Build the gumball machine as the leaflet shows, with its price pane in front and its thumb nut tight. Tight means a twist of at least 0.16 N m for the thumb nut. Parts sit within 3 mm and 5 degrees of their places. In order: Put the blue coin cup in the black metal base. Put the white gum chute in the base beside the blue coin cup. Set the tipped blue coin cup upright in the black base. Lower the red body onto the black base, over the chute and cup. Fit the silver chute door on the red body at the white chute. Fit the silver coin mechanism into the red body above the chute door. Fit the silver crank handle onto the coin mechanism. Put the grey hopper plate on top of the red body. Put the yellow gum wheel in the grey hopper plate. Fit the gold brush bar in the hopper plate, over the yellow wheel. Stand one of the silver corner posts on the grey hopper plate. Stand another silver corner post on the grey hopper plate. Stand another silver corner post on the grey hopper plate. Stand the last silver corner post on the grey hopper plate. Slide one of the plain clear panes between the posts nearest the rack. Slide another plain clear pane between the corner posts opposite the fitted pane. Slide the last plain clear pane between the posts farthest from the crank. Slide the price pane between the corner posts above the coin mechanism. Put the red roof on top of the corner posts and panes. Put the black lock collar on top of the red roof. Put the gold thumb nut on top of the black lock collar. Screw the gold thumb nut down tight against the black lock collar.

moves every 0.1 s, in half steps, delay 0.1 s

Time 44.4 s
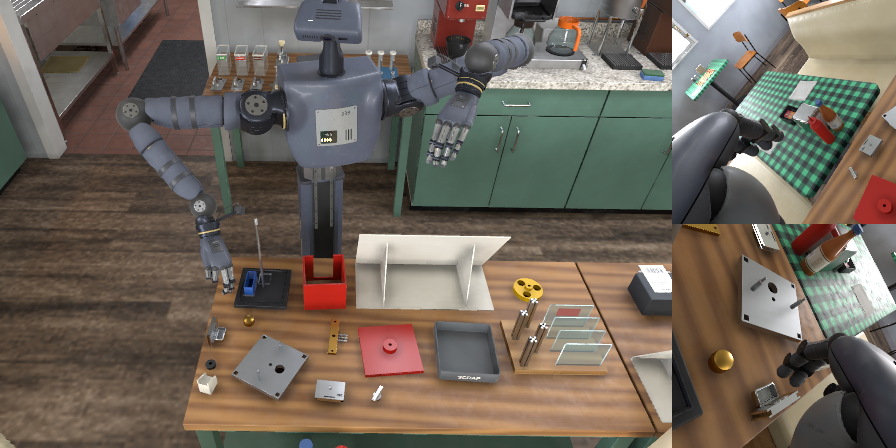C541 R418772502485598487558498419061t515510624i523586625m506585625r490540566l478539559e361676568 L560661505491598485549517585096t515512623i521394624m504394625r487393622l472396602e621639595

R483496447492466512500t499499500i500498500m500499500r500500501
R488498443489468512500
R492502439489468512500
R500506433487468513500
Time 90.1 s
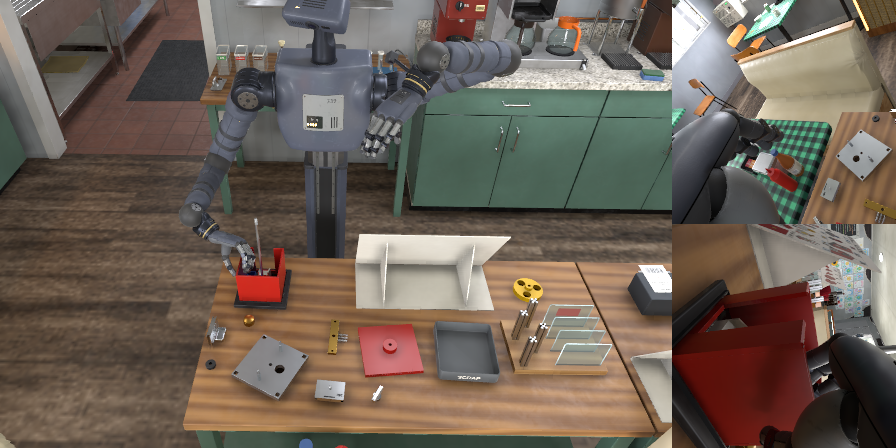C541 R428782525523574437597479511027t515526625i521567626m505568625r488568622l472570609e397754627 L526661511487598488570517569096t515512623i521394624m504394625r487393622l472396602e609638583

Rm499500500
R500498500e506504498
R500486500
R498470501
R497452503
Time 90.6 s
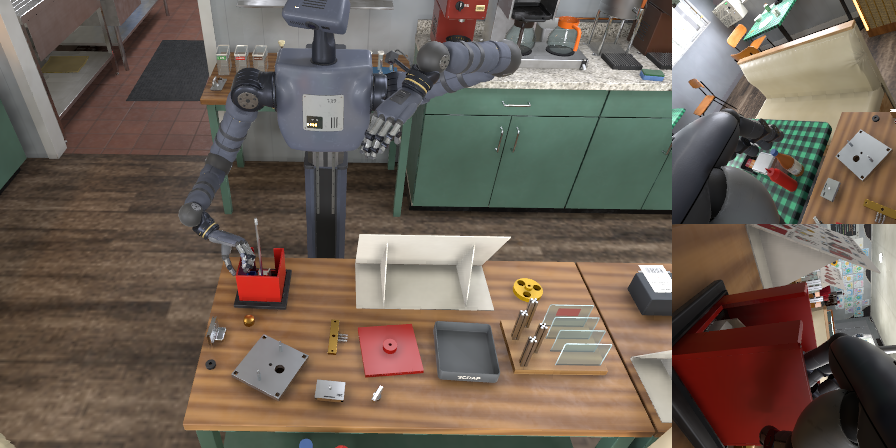C541 R428780525523574437597479511026t515526625i521567626m504568625r488568622l472570609e397754627 L526661511487598488570517569096t515512623i521394624m504394625r487393622l472396602e609638583

R497440503
R498446501
R498460501
R498478501
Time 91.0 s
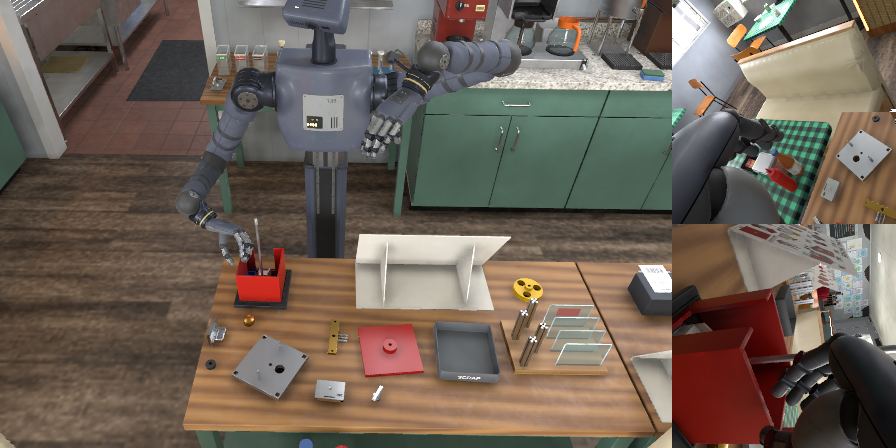C541 R428768525523574437597479511026t515526625i521567626m504568625r488568622l472570609e393752626 L526661511487598488570517569096t515512623i521394624m504394625r487393622l472396602e609638583

hold
hold
hold
hold
L504500499500498500500
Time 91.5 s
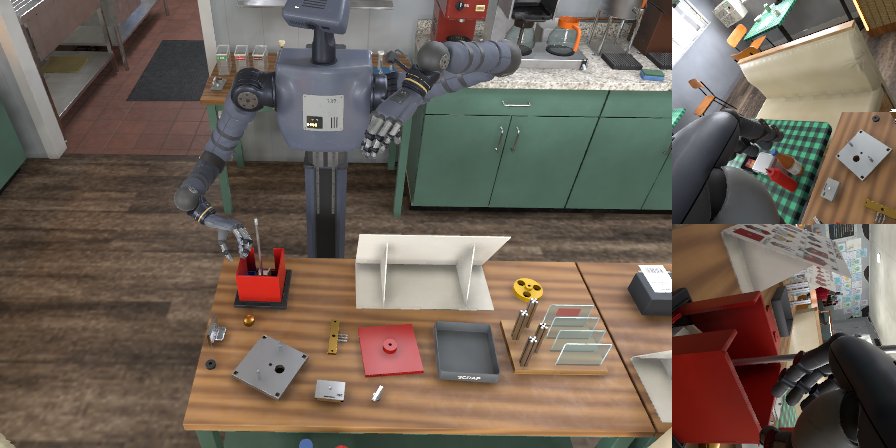C541 R428767525523574437597479511026t515526625i521567626m504568625r488568622l472570609e393752625 L526661511487598488570517569096t515512623i521394624m504394625r487393622l472396602e609638583

L514500499499496498500
L523502497497494500500e508500517
L533504497497490500500
L542502497496488498500e513500528
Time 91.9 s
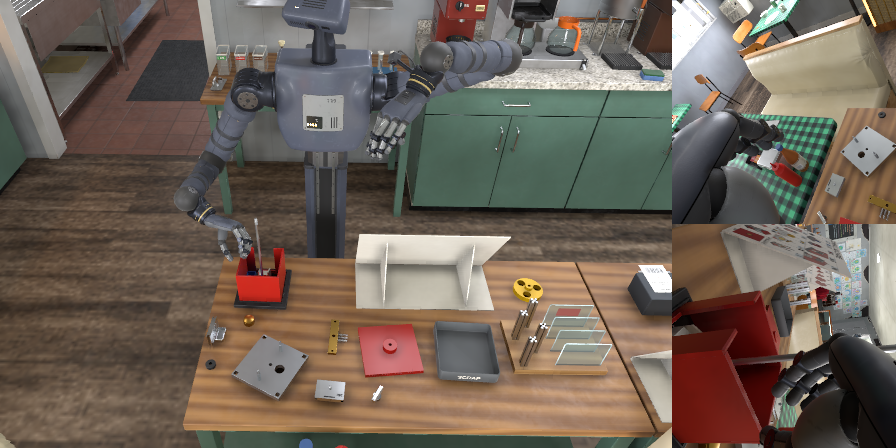C541 R428767525523574437597479511026t515526625i521567626m504568625r488568622l472570609e393752625 L531662510488598486566518573096t515512623i521394624m504394625r487393622l472396602e611639586

L549504497496486498500
L554506497496484501500e517506537
L562510497496484501500e519506543
L567512500496482501500e521512545
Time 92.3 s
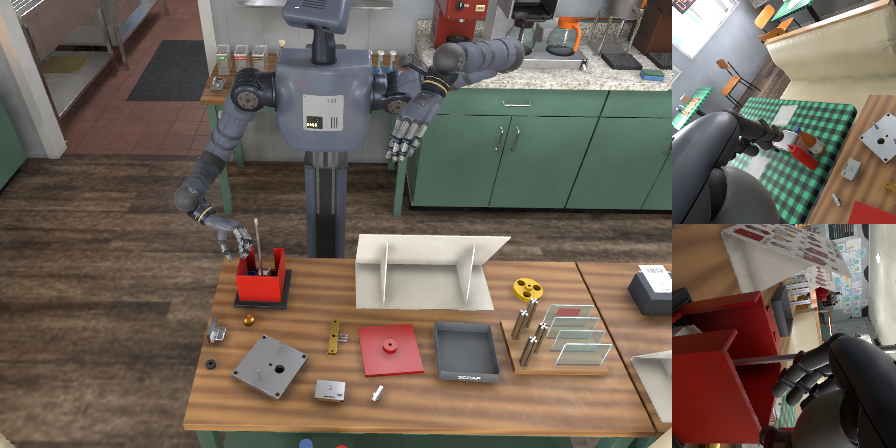C541 R428767525523574437597479511026t515526625i521567626m504568625r488568622l472570609e393752625 L543663509490598482557521579096t515512623i521394624m504394625r487393622l472396602e615640594

L569514503497482503500e522520547
L569518506497482505500e523526548
L567524507497482505500e525530547
L563530508496482508500e525538544
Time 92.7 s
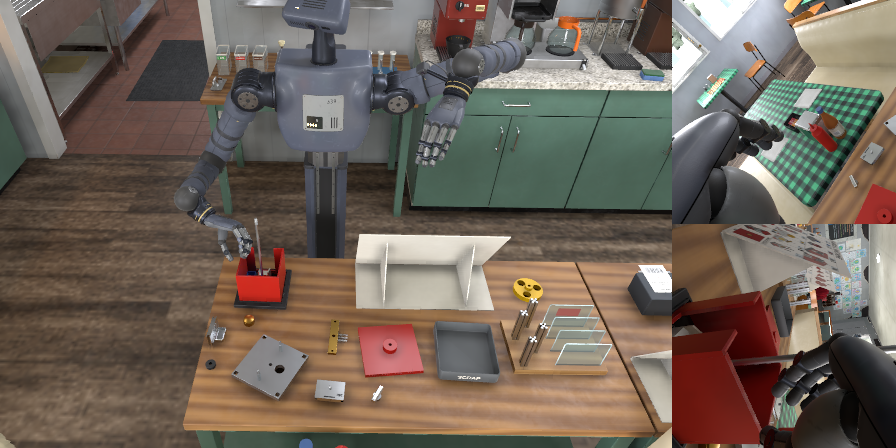C541 R428767525523574437597479511026t515526625i521567626m504568625r488568622l472570609e393752625 L558667510489597477545525586096t515512623i521394624m504394625r487393622l472396602e620646605

L557536511498484510500e523546541
L549540510499488511500e520552535
L537546508499490511500e520560528
L525552508502492512500e519566518
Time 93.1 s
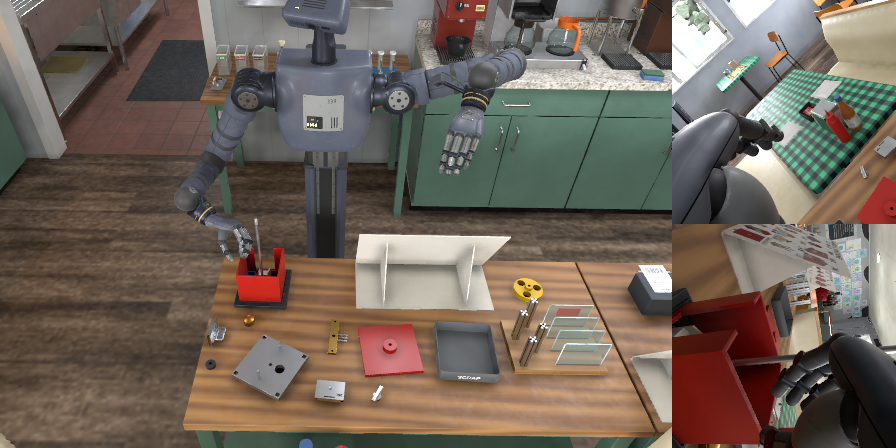C541 R428767525523574437597479511026t515526625i521567626m504568625r488568622l472570609e393752625 L569676512483595474533530589096t515512623i521394624m504394625r487393622l472396602e625659612

L511556507503496513500e516574507
L493560503503502513500e513578494
L474560500504508512500e508580481
L455556498503512510500e501578466
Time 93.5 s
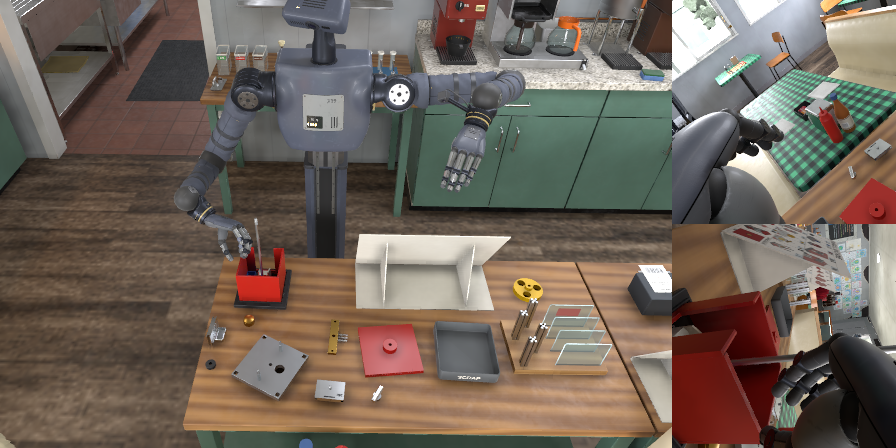C541 R428766525523574437597479511026t515526625i521567626m504568625r488568622l472570609e393751625 L568689513473593476531532590096t515512623i521394624m504394625r487393622l472396602e628676611

Re503506497 L438556496503514507500e495576455
L424544494502518506500e489564442
L408536497501524502500e484560428
R499498498 L402530499499526498500e478544428
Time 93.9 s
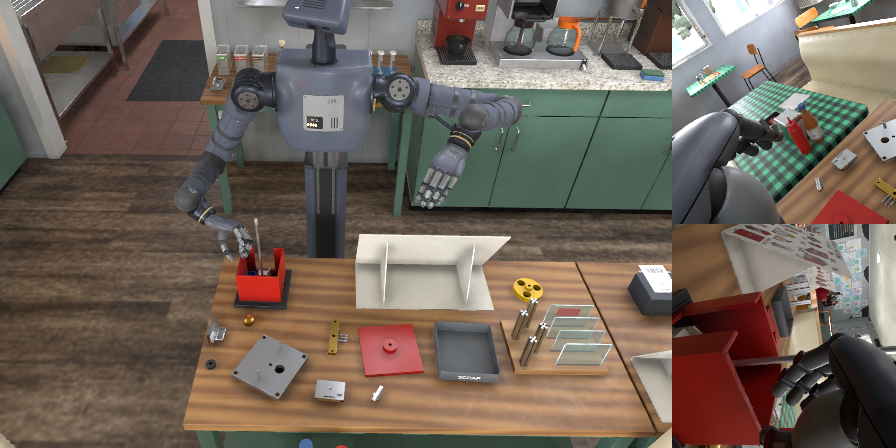C541 R428767525523574437597479511026t515526625i521567626m504568625r488568622l472570609e393752625 L551699513466592482542532585096t515512623i521394624m504394625r487393622l472396602e626691599

L403524504497526497500e476532429
L405516509498526494500e474520429
L409512511495524491500e469512430
L414508515495524491500e472502436
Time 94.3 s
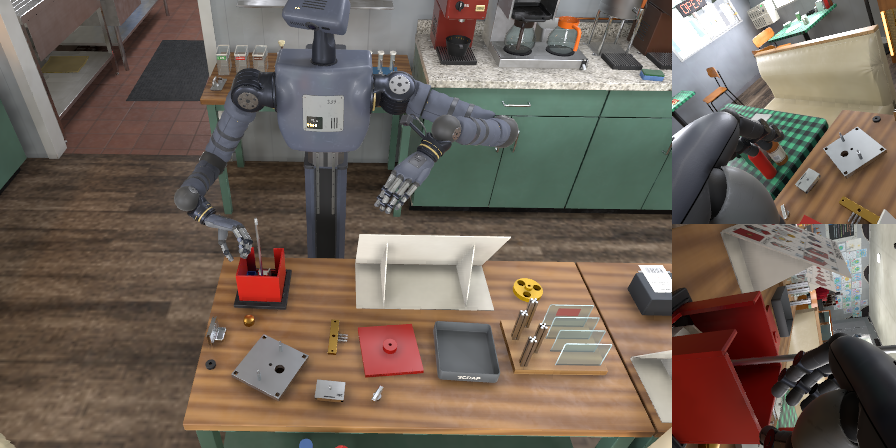C541 R428766525523574437597479511026t515526625i521567626m504568625r488568622l472570609e393752625 L530703514468594487559531574096t515512623i521394624m504394625r487393622l472396602e620696583

L423508519494522489500e471498441
L431506517492520491500e472492446
L441506516492518491500e474488454
L451504516494516489500e476488460
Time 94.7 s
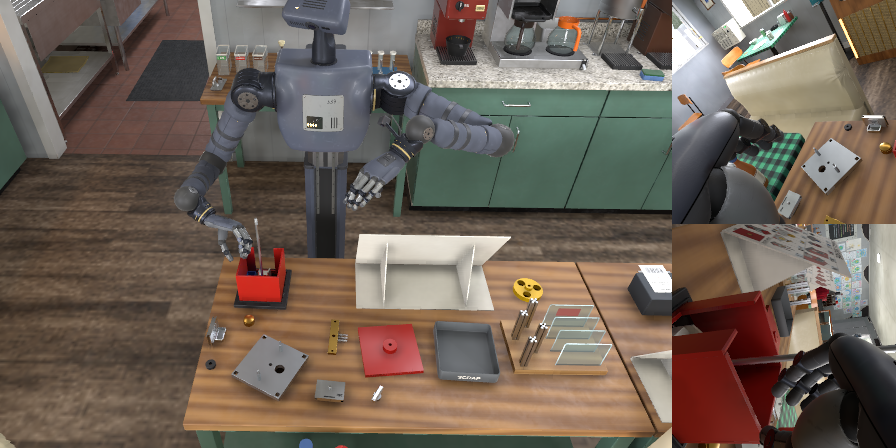C541 R428767525523574437597479511026t515526625i521567626m504568625r488568622l472570609e393753625 L515705518473596487573529562096t515512623i521394624m504394625r487393622l472396602e613695571

L461502516495512491500
L470504514495510494500e484490477
L479504509496508495500
L488502504497504497500
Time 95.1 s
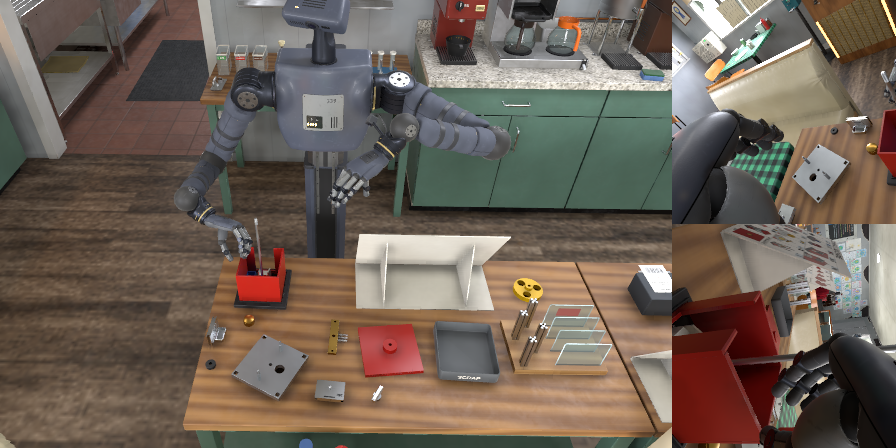C541 R428767525523574437597479511026t515526625i521567626m504568625r488568622l472570609e393752625 L508706521478597486579526555096t515512623i521394624m504394625r487393622l472396602e610692565

L494500502
hold
hold
R484496493501502504500 L488514502500502500500
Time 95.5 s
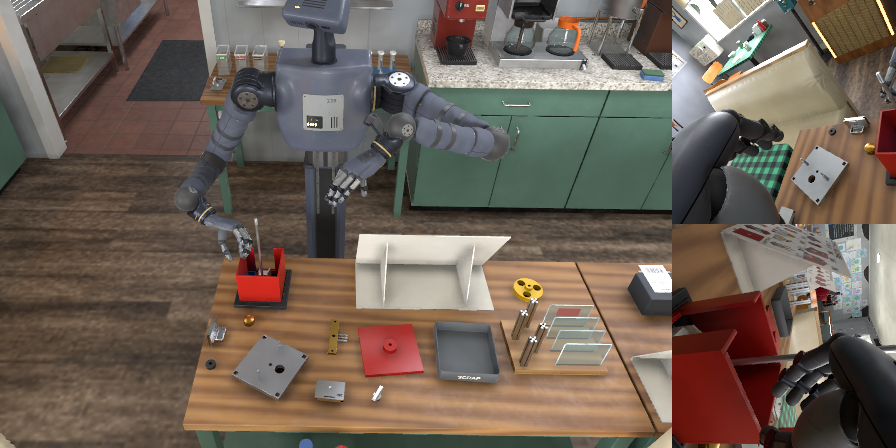C541 R428767525523574437597479511026t515526625i521567626m504568625r488568622l472570609e393752625 L507706521478597485580526555096t515512623i521394624m504394625r487393622l472396602e609693564

R463492483502504509500 L474534503503502500500
R448492470501508514500 L458556508504504502500
R442496457502512519500 L446572513503506503500e475536482
R457502440504514517500 L444580517503506503500
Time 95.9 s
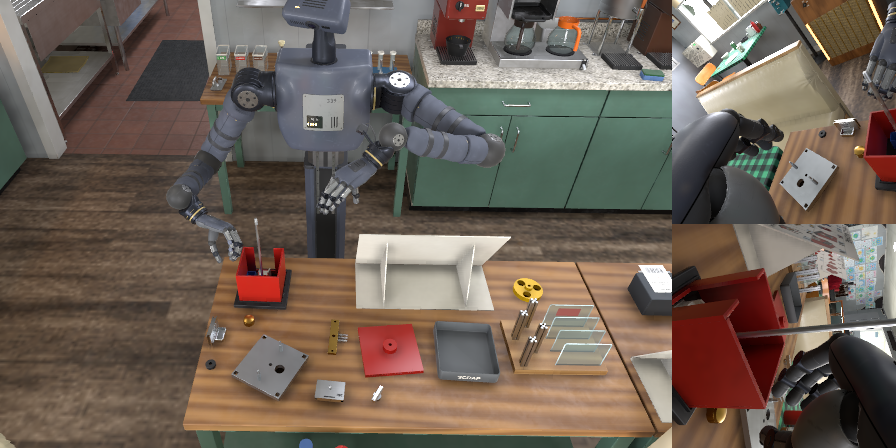C541 R417765519512577437599489506026t515526625i521567626m504568625r488568622l472570609e388749620 L499718523477597488581526553096t515512623i521394624m504394625r487393622l472396602e604699561

R474512426503514513500 L446580515504506502500
R484526423502512512500 L448578511504506502500
R491536428500510510500 L448576508503504503500
R495532443499508506500 L443576509503504503500
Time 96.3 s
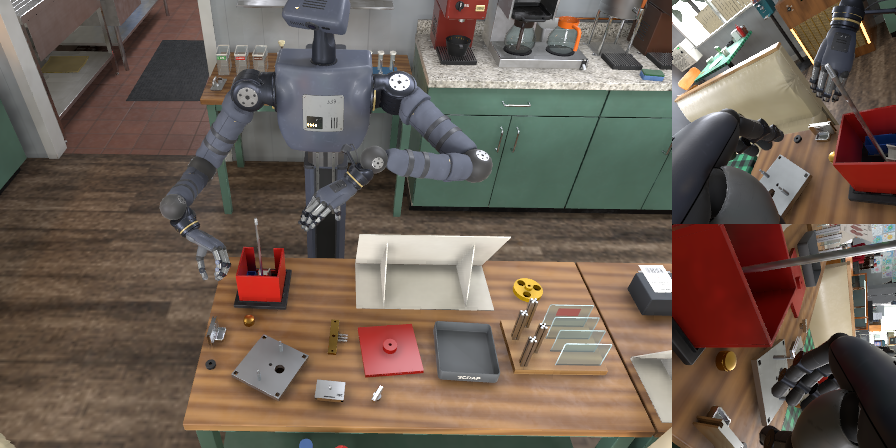C541 R412771502499579439600498496026t515526625i521567626m504568625r488568622l472570609e388749606 L487735526475596492583526550096t515512623i521394624m504394625r487393622l472396602e596710557

R500524459500506503500 L443576512504506502500
R502512480500502503500e516504482 L455560511
R502504496 L469542507501502502500
R501500502 L484522503500502503500
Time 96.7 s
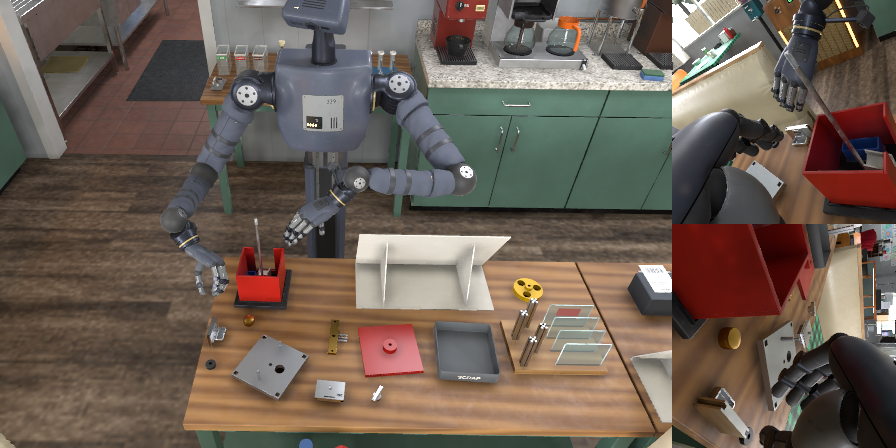C541 R412774497496579439600500494026t515526625i521567626m504568625r488568622l472570609e391749601 L476748528474596495584525548096t515512623i521394624m504394625r487393622l472396602e588719556

hold
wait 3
Ri500501500
Rt500496500i500506501m500502500r500499500
Rt499485502i501518502m501512502r500488493l501495499
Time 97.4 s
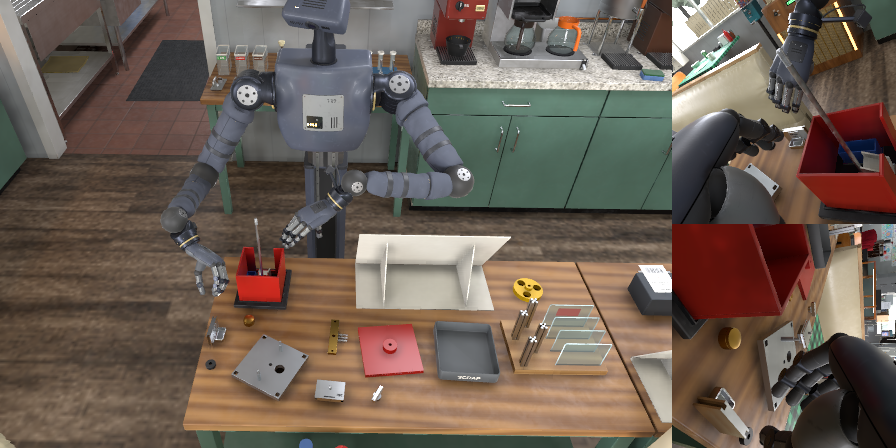C541 R412774497496579439600500494027t515526625i521567626m504568625r488568622l472570609e391749602 L476749528473596495584526547096t515512623i521394624m504394625r487393622l472396602e587720556

Rt499472501i502529501m502526502r501475476l505478488
Rt500469499i502529499m502531501r502473455l507468468
Rt501476496i502520497m502527498r502484456l506475458
Ri501511497r500498472l501491467
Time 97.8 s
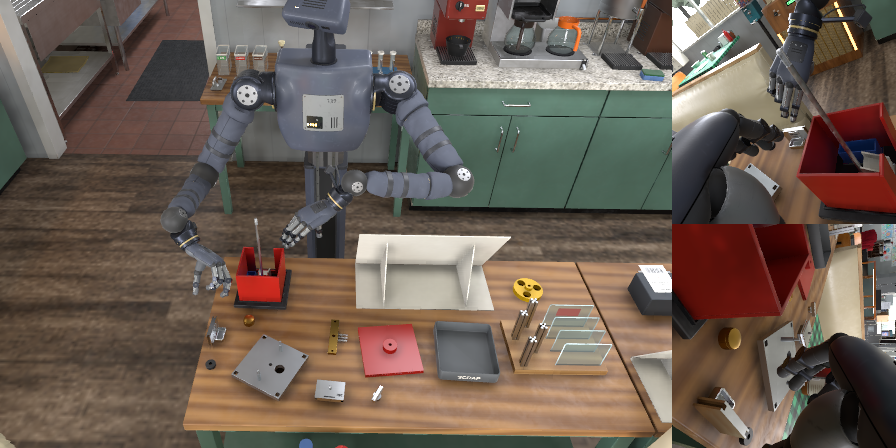C541 R412774497496579439600500494085t515497626i523599627m505595627r489539587l479542588e391749602 L476749528473596495584526547096t515512623i521394624m504394625r487393622l472396602e587720556

Rt500494498r500503490l500500482
Rr500501496l500502493
Rl501501496
Rr500500498l500501497
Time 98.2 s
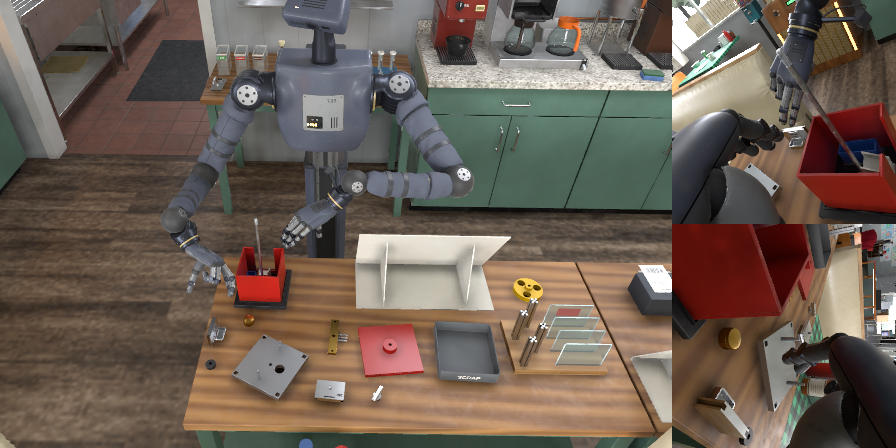C541 R412774497496579439600500494096t515488623i524606624m506606625r490540568l479539561e391749602 L476749528473596495584526547096t515512623i521394624m504394625r487393622l472396602e588720556

Rr500500498l500500498
hold
R501504494t500514502i500492501m500491500
R502510483t500517502i500488501m500488500
R503522469t500516501i500488500m500488500
R504538461t500511500i500494499m500488500
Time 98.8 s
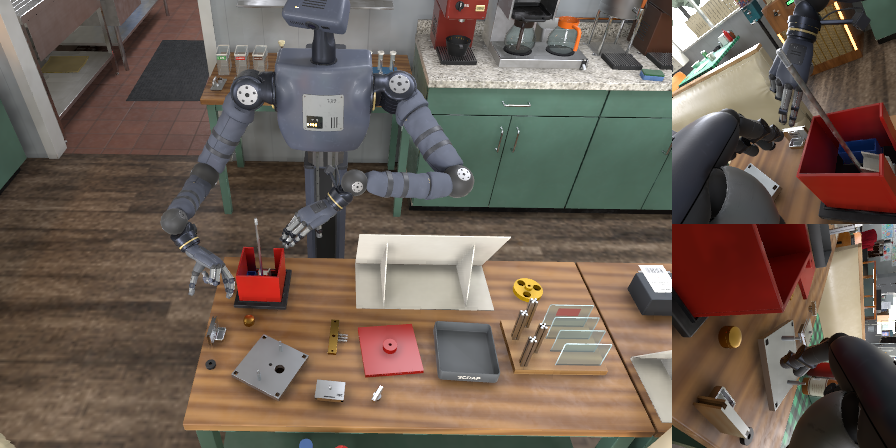C541 R412776494496579438600500494080t515501625i524595627m506597625r490540566l478539560e392749598 L476749528473596495584526547096t515512623i521394624m504394625r487393622l472396602e587720556

R504550461t500511500i500492499m500488500
R502552465500502500500t500514500i500488500m500488500
R501552469t500506500m500488500
R500554472t500503500i500488500m500490500
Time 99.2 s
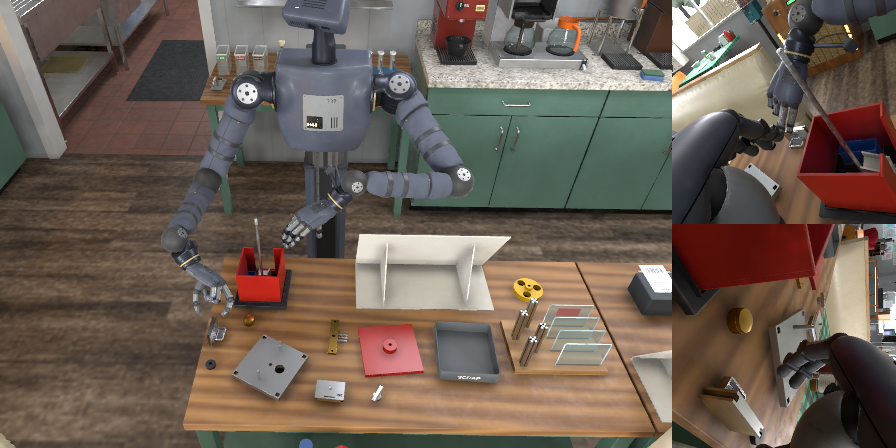C541 R413787486496579439600500493053t515515625i524584625m506582625r490540566l478539560e397750591 L476749528473596495584526547096t515512623i521394624m504394625r487393622l472396602e587720556

R499550480t500502500i500495500m500495500
R500540490i500495500m500497500
R502524496t500503500i500497500
Rm500497500
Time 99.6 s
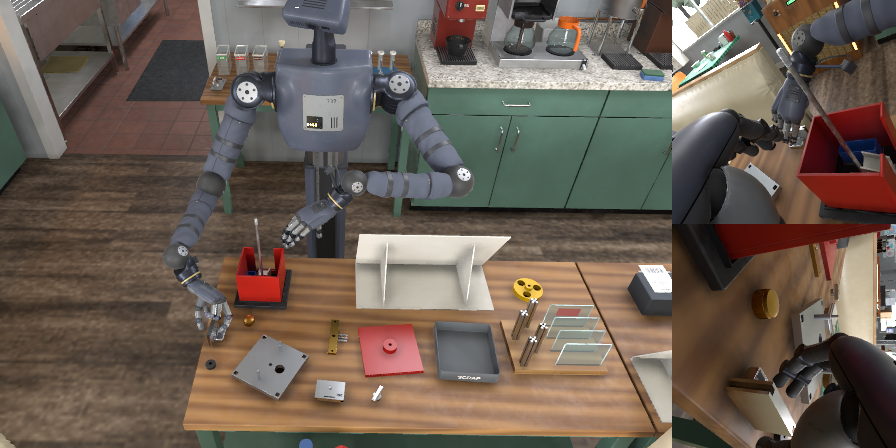C541 R413797482496579439600500493043t515518625i524576625m506575625r490540566l478539560e400750587 L476749528473596495584526547096t515512623i521394624m504394625r487393622l472396602e587720556

Rt501510498i500494499m500494499r500500498l501500498
R498500501t500501500i500499500m501500500r501500500l501500500
Ri500501500m500502500r500500501
Rr500500501l500500501
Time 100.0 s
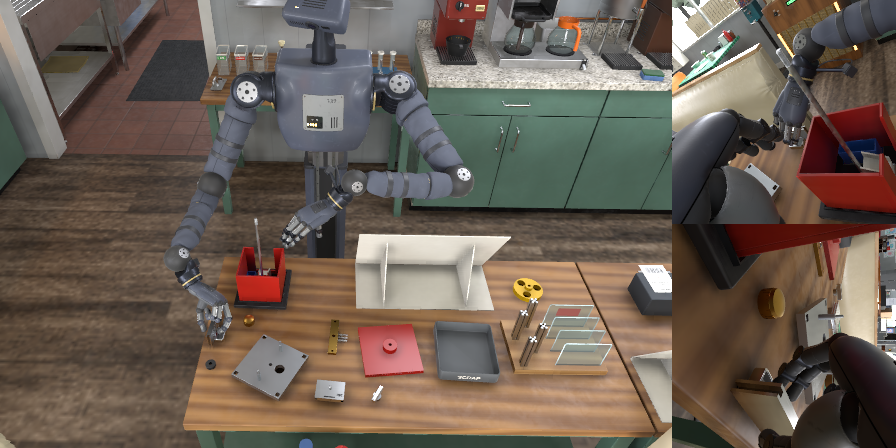C541 R413797482496579439600500493034t515523624i524572625m507572625r490540565l479539559e400750587 L476749528473596495584526547096t515512623i521394624m504394625r487393622l472396602e587720556

hold
Rt500506500i500495500m500495500
Ri500495500m500495500
Rt500506500i500495500m500495500
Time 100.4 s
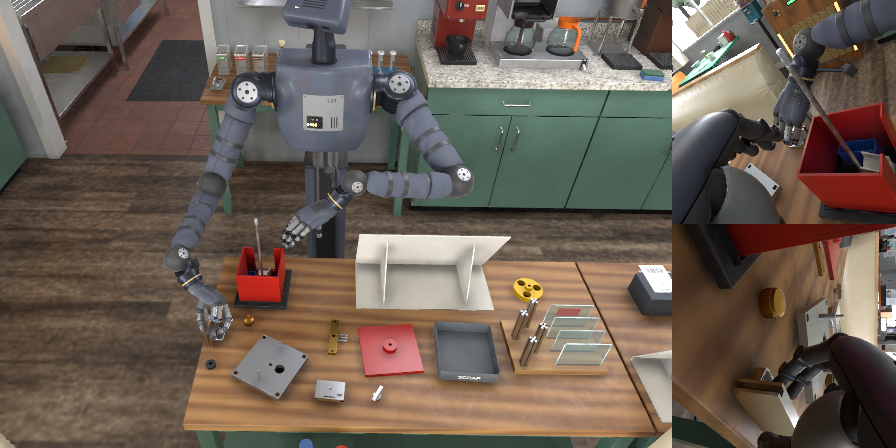C541 R413797482496579439600500493031t515524625i524570625m506570625r490540566l479539560e400750587 L476749528473596495584526547096t515512623i521394624m504394625r487393622l472396602e587720556

Rt500505500i500495500m500495500
Rt500505500i500495500m500495500
Rt500505500i500495500m500495500
Rt500505500i500495500m500495500
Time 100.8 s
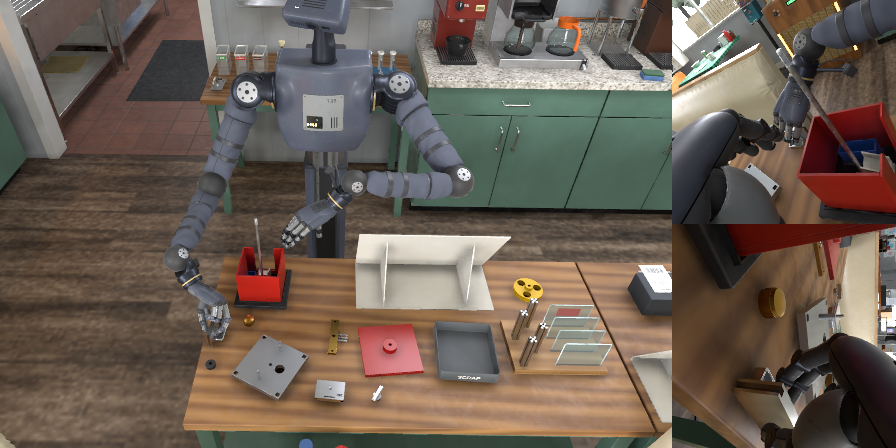C541 R413797482496579439600500493020t515530625i524564625m506565625r490540566l479539560e400750587 L476749528473596495584526547096t515512623i521394624m504394625r487393622l472396602e587720556

Rt500505500i500495500m500495500
Rt500505500i500495500m500495500
Rt500505500i500495500m500495500
Rt500505498i500497499m500498499
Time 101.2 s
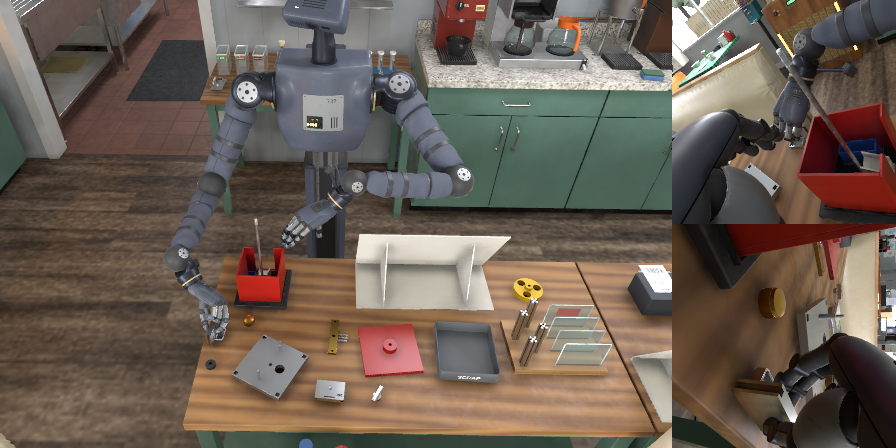C541 R413797482496579439600500493011t515534625i524560626m506560626r490540566l479539560e400750587 L476749528473596495584526547096t515512623i521394624m504394625r487393622l472396602e588720556

Rt501516494i499493497m500494496r500500498l500500498
Rt503526489i498489495m499489494r500500497l501500497
Rt503528488i497487495m499488494
Ri497486495m499487494r500500497l501501497
Rr500500497
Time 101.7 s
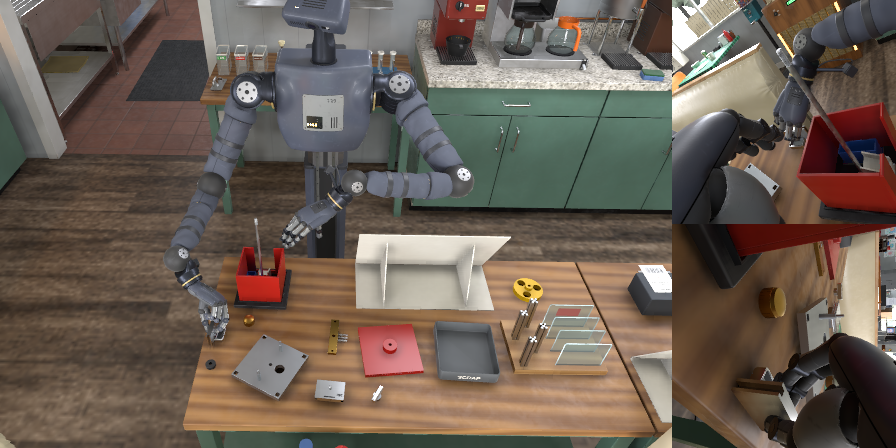C541 R413797482496579439600500493008t515536624i524559625m506559625r490540563l479539557e400750587 L476749528473596495584526547096t515512623i521394624m504394625r487393622l472396602e587720556

Rl500500498
Rr500500497l500500498
hold
R501488502r500501497l500501498
R501468504
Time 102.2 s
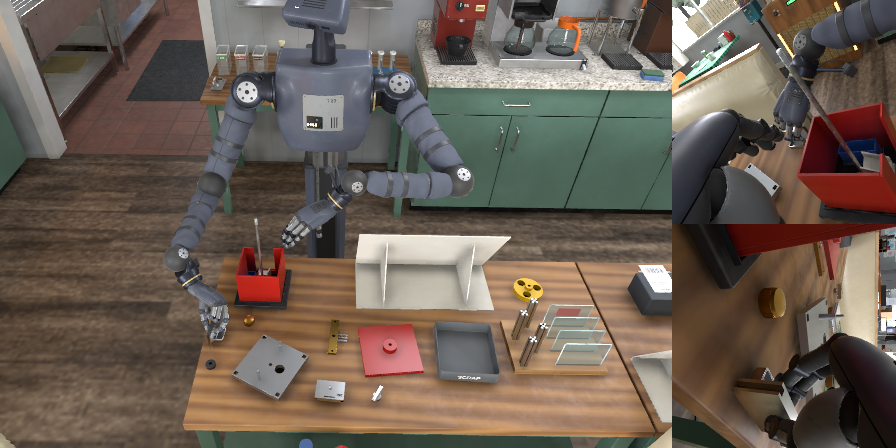C541 R413797482496579439600500493008t515536624i524559625m506559625r490540559l479540554e400750588 L476749528473596495584526547096t515512623i521394624m504394625r487393622l472396602e587720556

R500444510
R498420517500496500500r500501498l500501498
R496414527500488500500
R497424541500476500500
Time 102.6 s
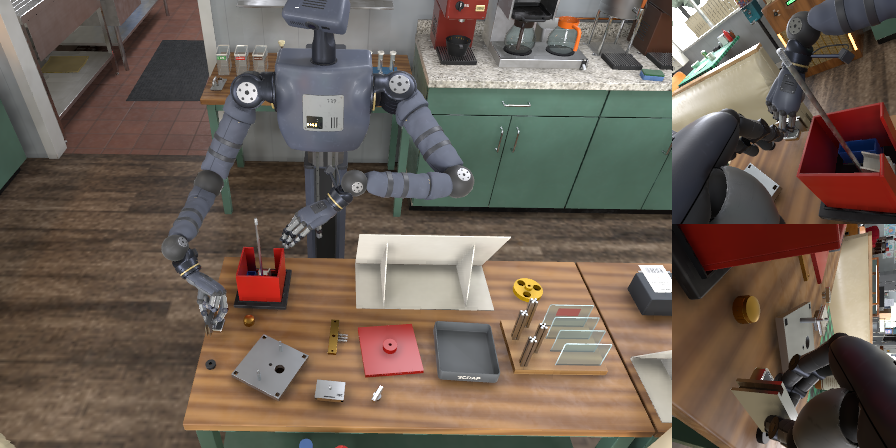C541 R413783485497579438600500496008t515536624i524559625m506559625r490541557l478541552e394748591 L476749528473596495584526547096t515512623i521394624m504394625r487393622l472396602e587720556

R499438557500466500500r499501499
R499446570500462500500e466486525
R499454575502462499500
R498464571502462499500
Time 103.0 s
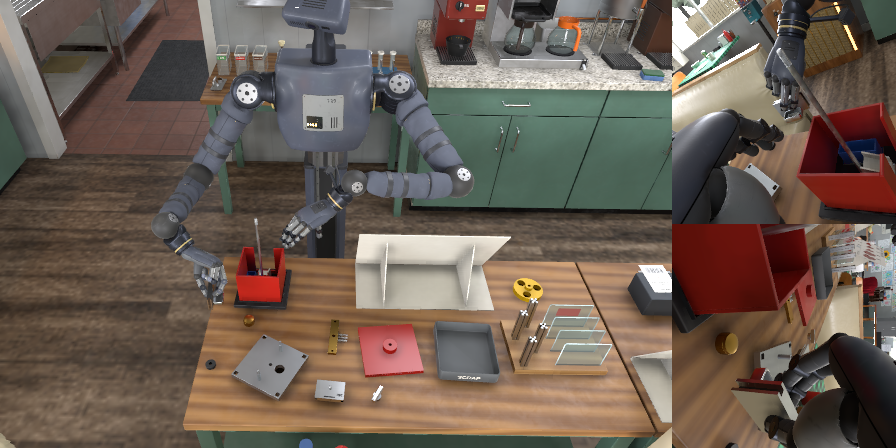C541 R413770498512579439598501520008t515536624i524559625m506559625r490542556l478541551e386745596 L476749528473596495584526547096t515512623i521394624m504394625r487393622l472396602e588720556

R499472565502462499500
R502476557502462499500
R504480553500462500500
R504484553500462500500
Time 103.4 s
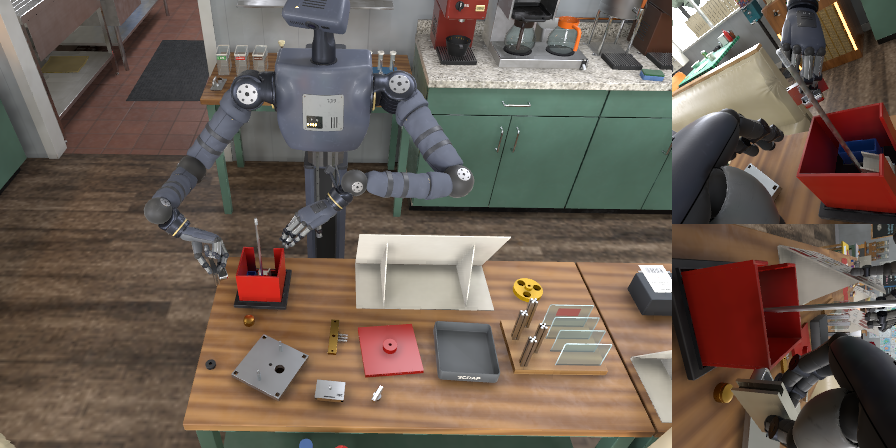C541 R414763512528579445588500547008t515536624i524559625m506559625r490542556l478541551e380741600 L476749528473596495584526547096t515512623i521394624m504394625r487393622l472396602e588720556

R507488553502464499500
R510488551502464499500e477480506
R512490547500462500500e464464503
R511492542500462500500e458454498
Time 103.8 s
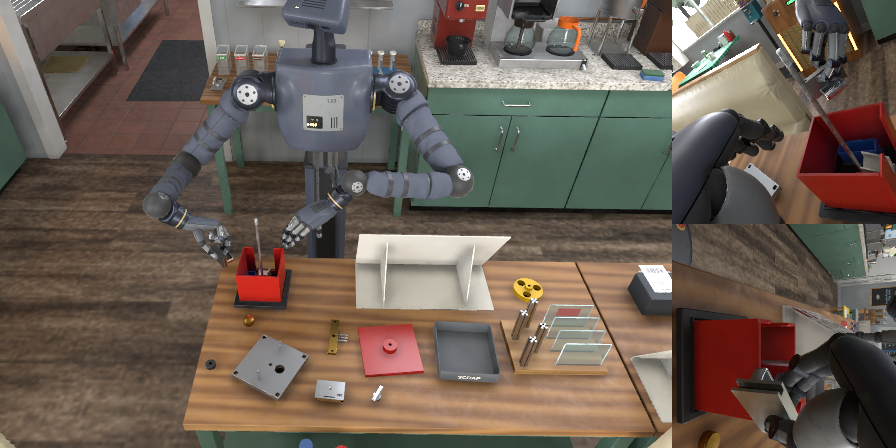C541 R416761524542579455572500569008t515536624i524559625m506559625r490542556l478541551e375736601 L476749528473596495584526547096t515512623i521394624m504394625r487393622l472396602e588720556

R513494538502464499500e462456494
R517498537502464499500e477468490
R524500537500464500500e484474487
R534500537500464500500e491482482
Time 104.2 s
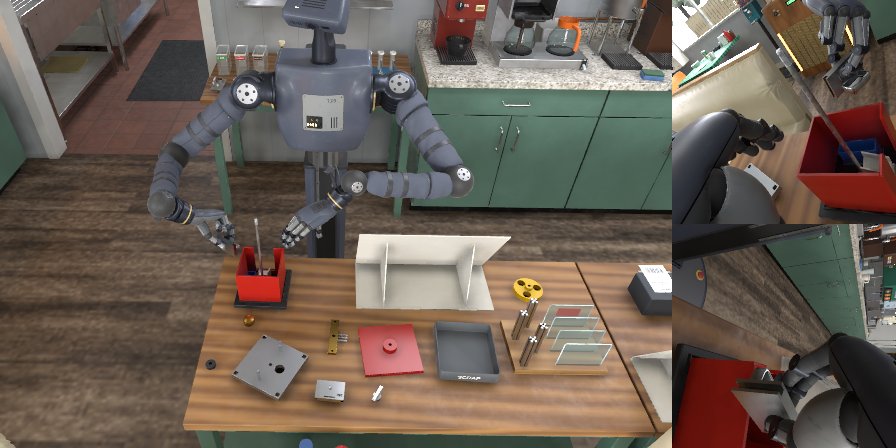C541 R420760534553579469550500587008t515536624i524559625m506559625r490542556l478541551e368728600 L476749528473596495584526547096t515512623i521394624m504394625r487393622l472396602e587720556

R542500533502464499500e497486474
R547500529502462499500e507492467
R553502519500462500500e513496456
R564504510500464500500e521496443
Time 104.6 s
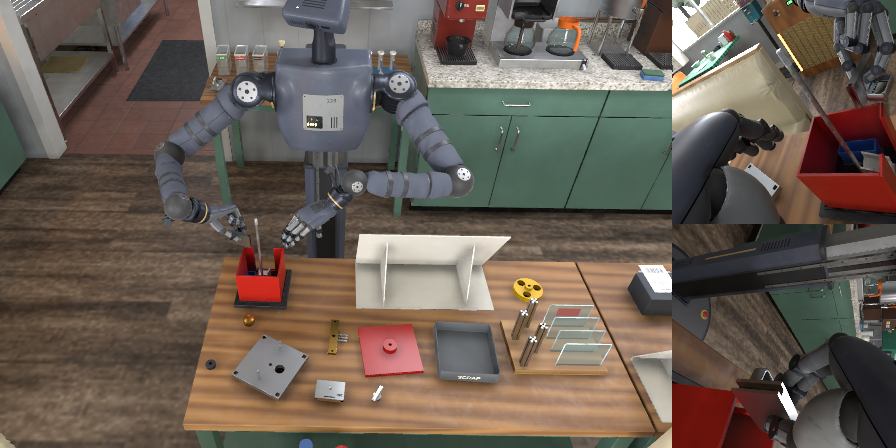C541 R430760541560579486524500597008t515536624i524559625m506559625r490542556l478541551e369726592 L476749528473596495584526547096t515512623i521394624m504394625r487393622l472396602e587720556

R565508501500470500500e525498442
R555514495500478500500e524498450
R536514494500488500500
hold
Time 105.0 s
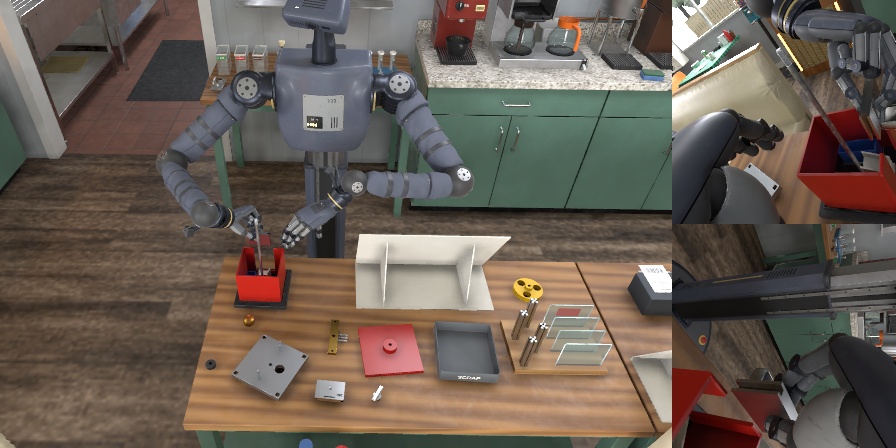C541 R443763541561579498503500600008t515536624i524559625m506559625r490542556l478541551e375726582 L476749528473596495584526547096t515512623i521394624m504394625r487393622l472396602e587720556

hold
hold
hold
R503504500501500504500
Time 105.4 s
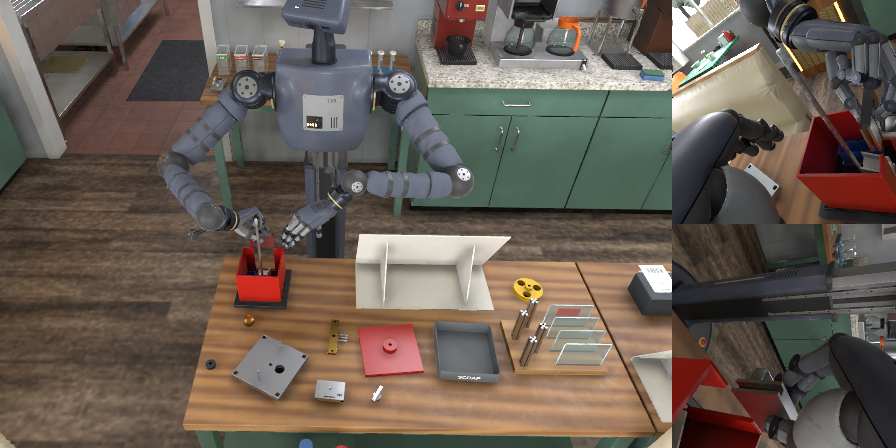C541 R444763541561579498503500600008t515536624i524559625m506559625r490542556l478541551e375726582 L476749528473596495584526547096t515512623i521394624m504394625r487393622l472396602e587720556

R503510500502500506500
R501510502
R500508500501500502500
hold
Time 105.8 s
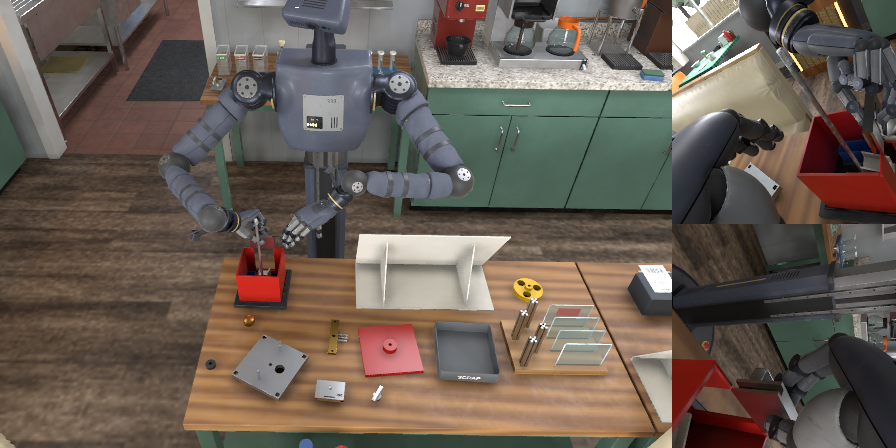C541 R444765541559581499503499600008t515536624i524559625m506559625r490542556l478541551e376727581 L476749528473596495584526547096t515512623i521394624m504394625r487393622l472396602e587720556

R500502500
hold
hold
R498500501
R498502501
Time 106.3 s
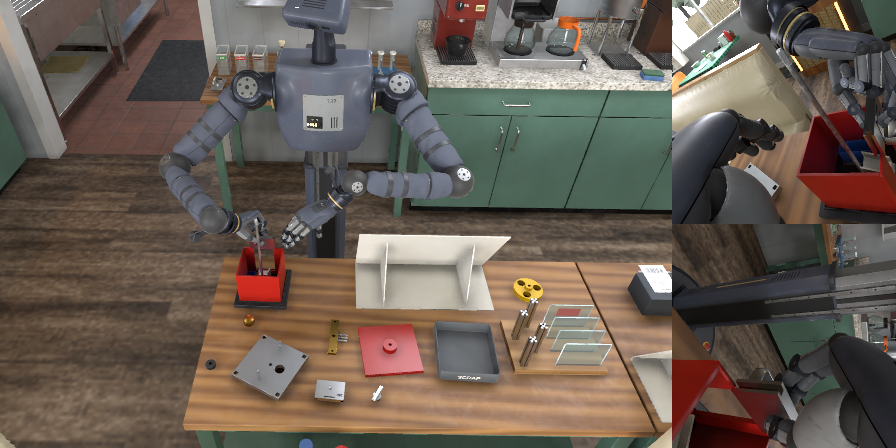C541 R444766541559581499503499600008t515536624i524559625m506559625r490542556l478541551e376727581 L476749528473596495584526547096t515512623i521394624m504394625r487393622l472396602e588720556

R500506503
R501510502i498486494m499488495r500501500
R500512500
R497516500
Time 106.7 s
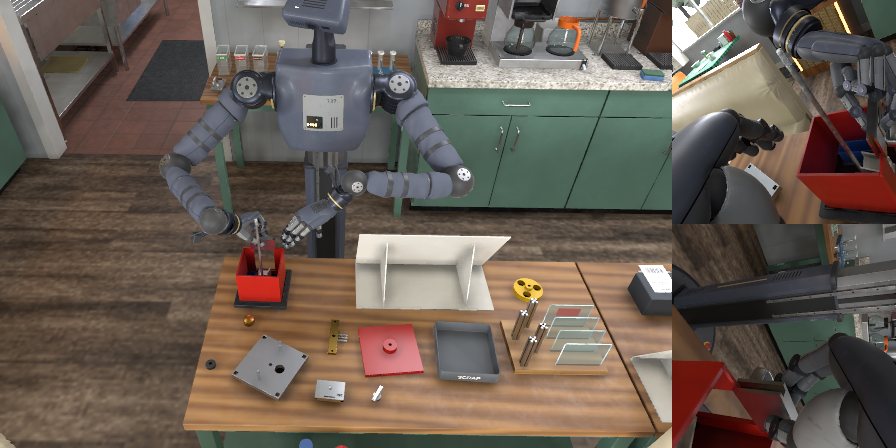C541 R444767542559581499503499600008t515536624i524559625m506559625r490543556l478541551e376728581 L476749528473596495584526547096t515512623i521394624m504394625r487393622l472396602e588720556

L500500500
hold
R496504498
hold
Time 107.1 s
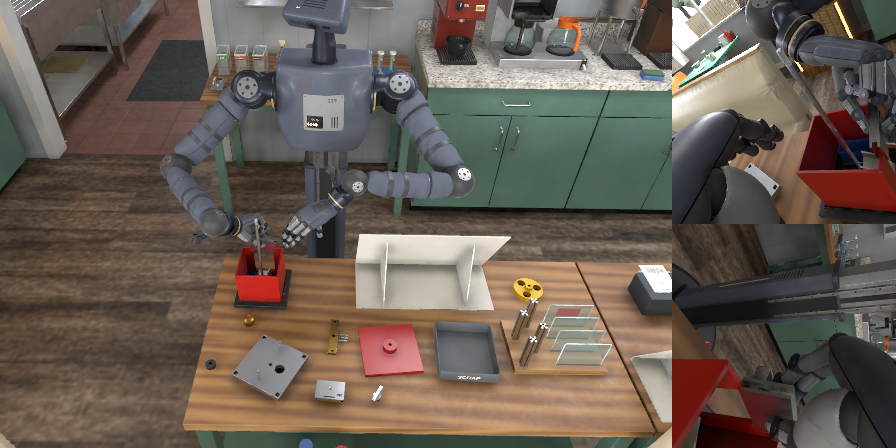C541 R444769542559581499503499600008t514536624i524559625m506560625r490543556l478541551e376728581 L476749528473596495584526547096t515512623i521394624m504394625r487393622l472396602e588720557

hold
R497496500
R498486501t506526489m499487494
R503482500500498500500
R507482499
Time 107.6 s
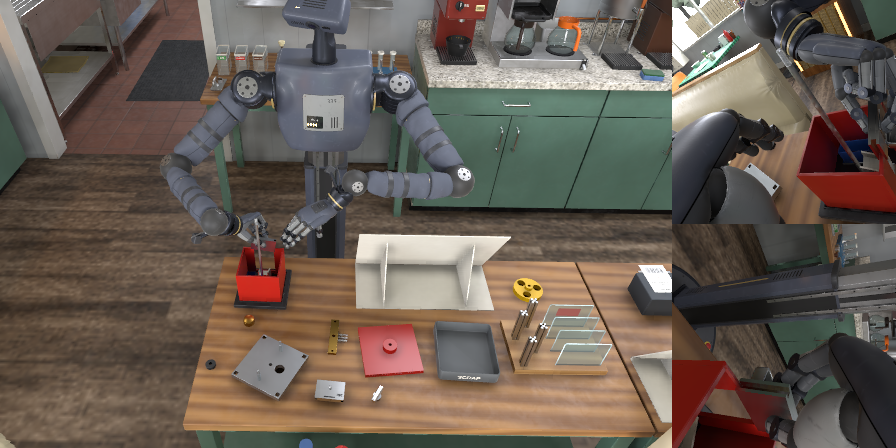C541 R444767542559581499503499600008t515536624i525559625m506559625r490543556l478541551e376728581 L476749528473596495584526547096t515512623i521394624m504394625r487393622l472396602e588720556

hold
R504496502
R501498502
hold
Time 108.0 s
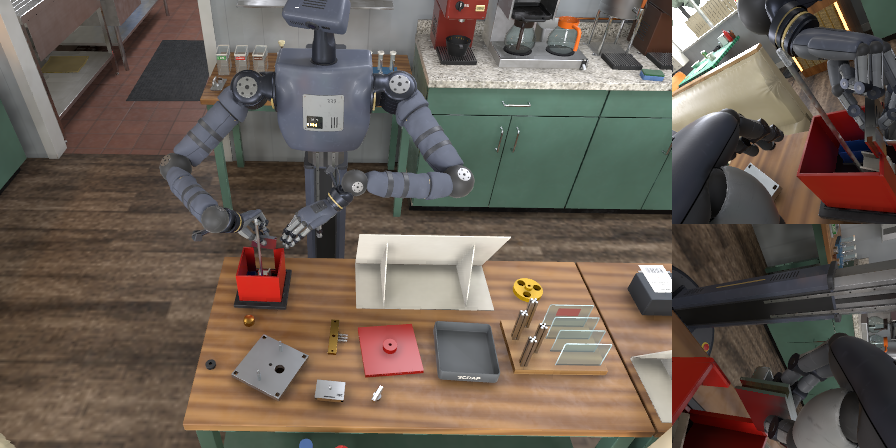C541 R445765542559581500502499600008t515536624i525559625m505559625r490543556l478541551e376728580 L476749528473596495584526547096t515512623i521394624m504394625r487393622l472396602e588720556

hold
hold
R493500498498500491500
R488502497497500484500e487494513
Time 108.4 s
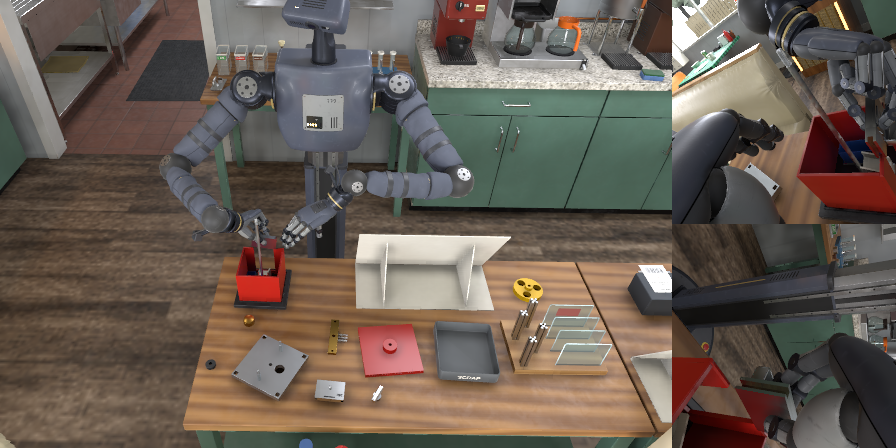C541 R445765542560580500502499600008t515536624i525559625m505559625r490543556l478541551e376728581 L476749528473596495584526547096t515512623i521394624m504394625r487393622l472396602e588720556

R487504500498500488500
R494508502
R503504500
R507500499
